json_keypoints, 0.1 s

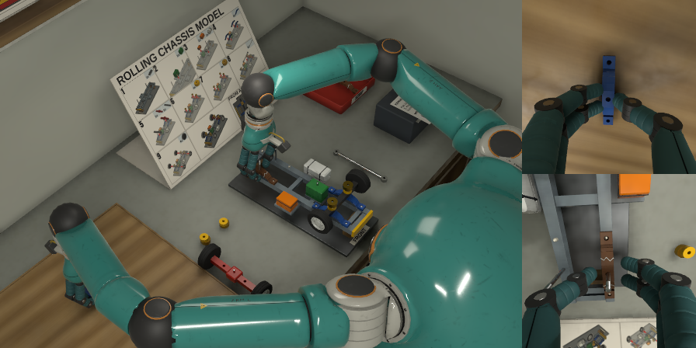R 527 -10 84, 0 0 -100, -8 100 0, 28, tips 0 -23 146, 12 22 147, -12 22 147. L 581 443 28, 0 0 -100, 24 -97 0, 9, tips 0 12 145, 12 -14 146, -12 -13 146. Base. Camera -257 808 1315, 46 -49 -74, -73 -68 -1
{"right": {"points": [527.2, -10.7, 203.9, 529.4, -34.1, 83.9, 525.5, 13.5, 84.0], "thumb": [0.0, -23.0, 145.8], "index": [11.5, 21.9, 147.3], "middle": [-11.5, 21.9, 146.8]}, "left": {"points": [580.6, 443.0, 148.0, 584.4, 429.0, 28.0, 577.6, 456.9, 28.0], "thumb": [0.0, 12.3, 144.9], "index": [11.5, -14.0, 146.2], "middle": [-11.5, -13.1, 146.3]}, "base": [0.0, 0.0, 0.000]}

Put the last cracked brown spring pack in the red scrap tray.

{"right": {"points": [527.2, -10.9, 204.4, 529.0, -29.4, 84.4, 525.9, 8.5, 84.5], "thumb": [0.0, -17.5, 145.8], "index": [11.5, 15.9, 146.3], "middle": [-11.5, 16.9, 146.8]}, "left": {"points": [580.5, 443.1, 149.1, 583.4, 433.3, 29.1, 578.6, 452.7, 29.1], "thumb": [0.0, -9.0, 133.3], "index": [11.5, 2.4, 138.6], "middle": [-11.5, 4.5, 138.8]}, "base": [-0.1, 0.1, 0.000]}
